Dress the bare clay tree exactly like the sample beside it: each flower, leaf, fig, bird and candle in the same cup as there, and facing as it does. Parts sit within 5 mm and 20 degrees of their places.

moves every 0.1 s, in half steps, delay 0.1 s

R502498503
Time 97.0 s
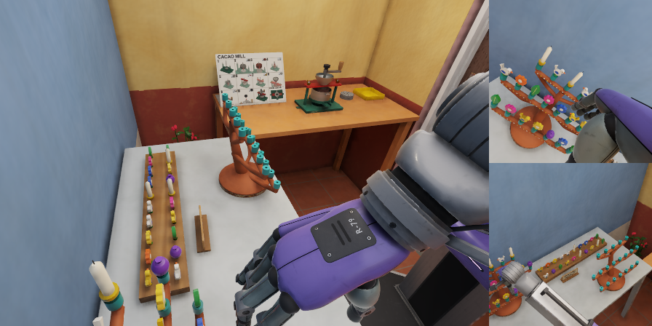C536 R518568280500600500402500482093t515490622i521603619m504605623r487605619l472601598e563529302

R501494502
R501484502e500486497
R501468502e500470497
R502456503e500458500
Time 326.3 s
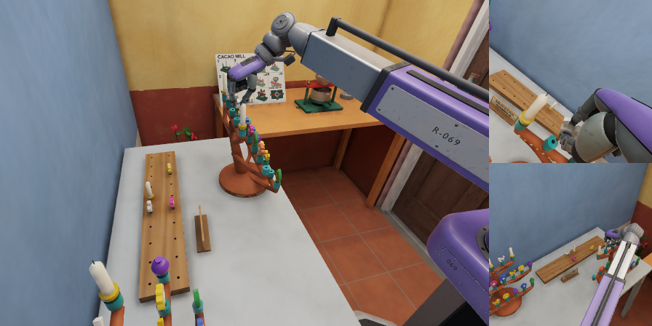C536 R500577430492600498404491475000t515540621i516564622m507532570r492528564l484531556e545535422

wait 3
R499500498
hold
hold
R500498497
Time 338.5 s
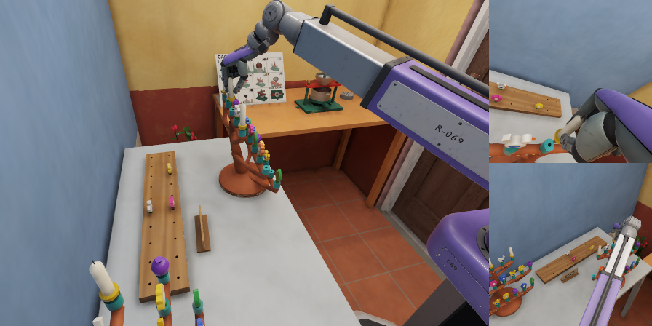C536 R496573444498600501404498527000t515541621i515566622m507533570r492528564l483531557e540529422

hold
hold
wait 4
R500500497
hold
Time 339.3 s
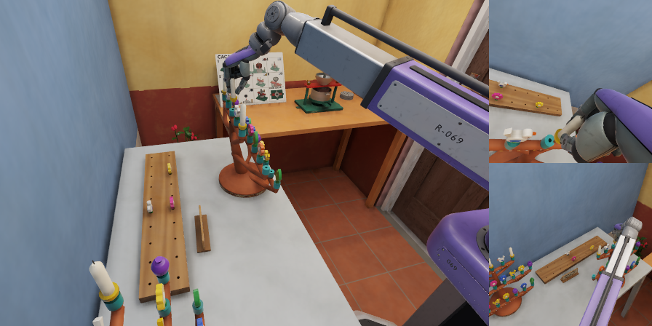C536 R496573445499600501404499527000t515541621i515566622m507533570r492528564l483531557e541529422

hold
hold
R499500498497500502500
R500506497492500506500
R500510497489500508500
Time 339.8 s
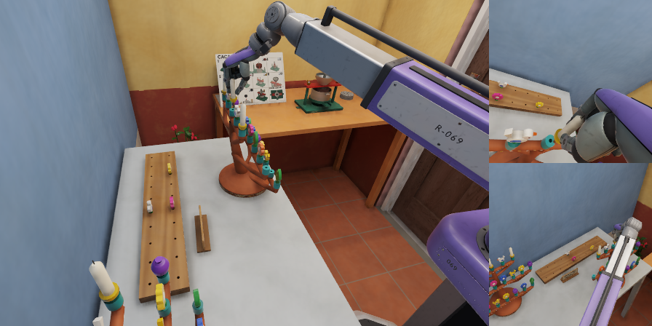C536 R496573445498600500404498527000t515541621i515566622m507533570r492528564l483531557e541530422

R500510497
R500510497
R500512497
R500512497
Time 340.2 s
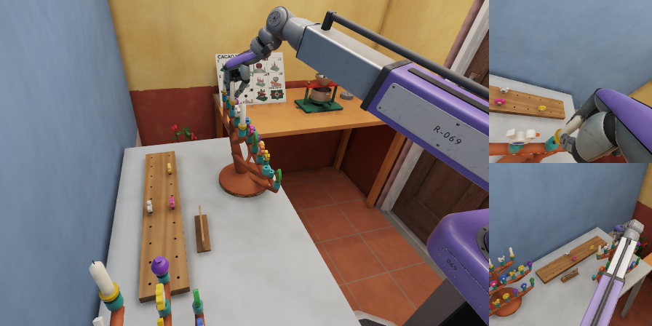C536 R496576444495600495404496527000t515541621i515566622m507533570r492528564l483531557e542532424

R500512497
R500510497
R502510499
R502508499
